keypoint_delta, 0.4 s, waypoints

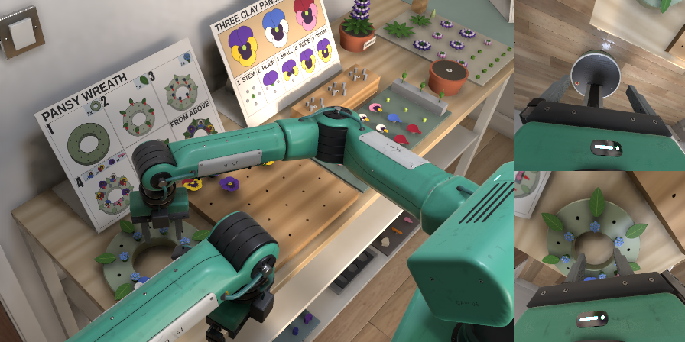R -156 934 706, -1 100 0, 99 1 16, 53. L 8 787 419, 1 100 -1, 53 0 85, 110. Base. Camera 1019, 3 72 69, 100 -4 0

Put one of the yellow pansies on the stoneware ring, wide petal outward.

R537507648510500473489500527 L500500500500500500500500500 B500500500
